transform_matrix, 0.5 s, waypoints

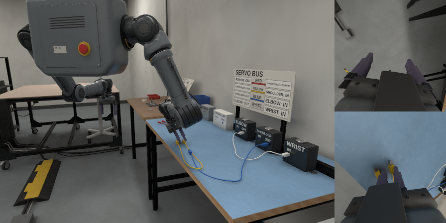R 372 -326 823, 9 -41 -91, 36 -84 41, 21. L 611 238 901, 0 0 -100, 0 -100 0, 94. Base. Camera -800 -500 1263, 95 21 -23, 21 -98 -1
right matrix: 0.929 0.358 0.094 0.372 0.364 -0.837 -0.408 -0.326 -0.068 0.413 -0.908 0.823; gripper: 0.021
left matrix: 1.000 0.000 0.000 0.611 0.000 -1.000 0.000 0.238 0.000 0.000 -1.000 0.901; gripper: 0.094
base: 0.000 0.000 0.000

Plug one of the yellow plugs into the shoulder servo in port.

right matrix: 0.928 0.365 0.080 0.375 0.365 -0.840 -0.403 -0.335 -0.080 0.403 -0.912 0.817; gripper: 0.014
left matrix: 1.000 0.000 0.000 0.611 0.000 -1.000 0.000 0.238 0.000 0.000 -1.000 0.902
